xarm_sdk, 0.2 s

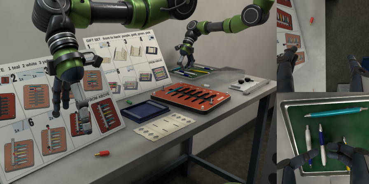R 540 -133 28, 0 0 -100, 3 -100 0, 19, tips 0 -19 129, 12 18 131, -12 18 131. L 120 828 187, 0 0 -100, -99 13 0, 126, tips 0 75 145, 12 -74 147, -12 -74 147. Base. Camera -395 1100 449, 69 -64 -34, -68 -73 -1
right.set_servo_cartesian([539.7, -133.2, 27.6, 180.0, -0.2, 1.5])
right.set_gripper_position(131)
right.move_thumb(0.0, -18.8, 129.4)
right.move_index(11.5, 17.8, 130.6)
right.move_middle(-11.5, 17.6, 130.6)
left.set_servo_cartesian([120.1, 827.6, 187.3, 179.9, -0.1, -97.5])
left.set_gripper_position(850)
left.move_thumb(0.0, 75.2, 145.4)
left.move_index(11.5, -74.1, 146.5)
left.move_middle(-11.5, -74.1, 146.5)
base.move(0.0, 0.0, 0.0)

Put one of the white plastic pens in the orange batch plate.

right.set_servo_cartesian([540.0, -131.6, 13.0, 179.9, -0.1, 1.0])
right.move_thumb(0.0, -19.1, 129.9)
right.move_index(11.5, 17.9, 130.6)
right.move_middle(-11.5, 17.7, 130.5)
left.set_servo_cartesian([120.1, 827.6, 187.2, 179.9, -0.1, -97.5])
base.move(-0.1, 0.0, 0.0)
